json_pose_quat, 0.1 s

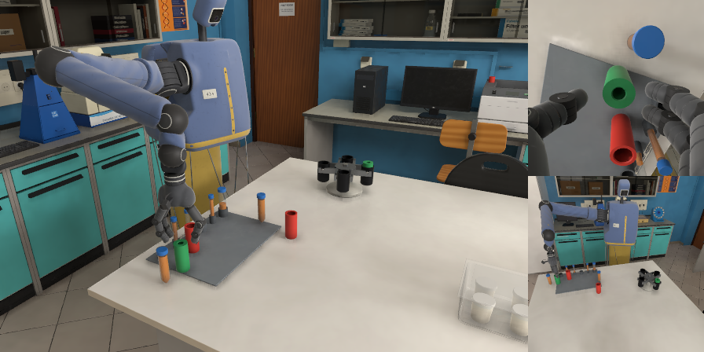R 724 -561 1030, -1 0 -100, -83 -57 1, 66, tips 0 -45 176, 15 44 178, -15 44 178. Base. Camera 1724 -1063 1666, -71 59 -38, 65 76 -2
{"arm": {"position": [0.724, -0.561, 1.030], "rotation": [0.003, 0.885, -0.466, -0.002], "gripper": 0.066, "thumb": [0.000, -0.045, 0.176], "index": [0.015, 0.044, 0.178], "middle": [-0.015, 0.044, 0.178]}, "base": [0.000, 0.000, 0.000]}

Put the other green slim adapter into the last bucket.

{"arm": {"position": [0.724, -0.561, 1.015], "rotation": [0.002, 0.884, -0.467, -0.001], "gripper": 0.059, "thumb": [0.000, -0.042, 0.176], "index": [0.015, 0.040, 0.178], "middle": [-0.015, 0.040, 0.178]}}
